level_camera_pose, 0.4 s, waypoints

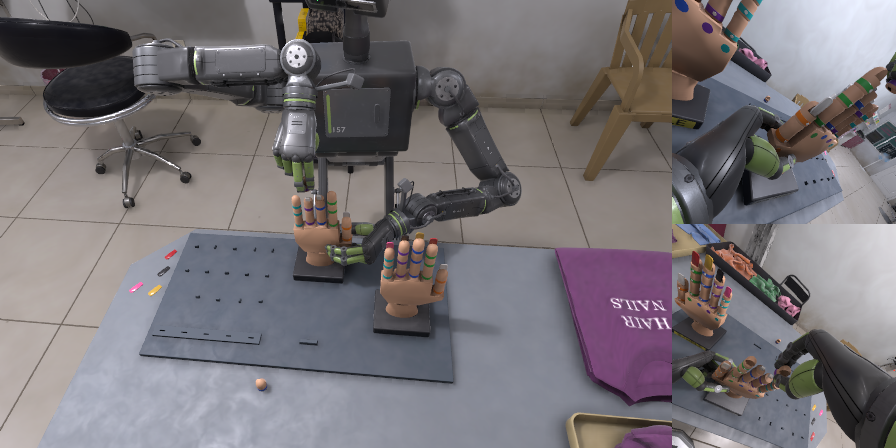R -78 582 627, -2 100 -8, -10 -8 -99, 8, tips 15 35 124, 23 56 125, 7 61 126, -10 43 56, -22 42 51. L -36 768 619, -98 15 11, 11 1 99, 22, tips 15 -29 124, 24 -66 125, 6 -66 125, -11 -43 56, -22 -41 51. Base. Camera 871, -3 75 66, 100 4 0
R480645407498600492490492401008t500500500i500500500m500500500r500500500l500500500 L491692405402515511511501599022t500500500i500500500m500500500r500500500l500500500 B500500500

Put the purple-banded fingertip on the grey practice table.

R476645398498600494489493401000t499510497i500499499m500490496 L491693405402515511511501599007t500472489i497519493m499514495
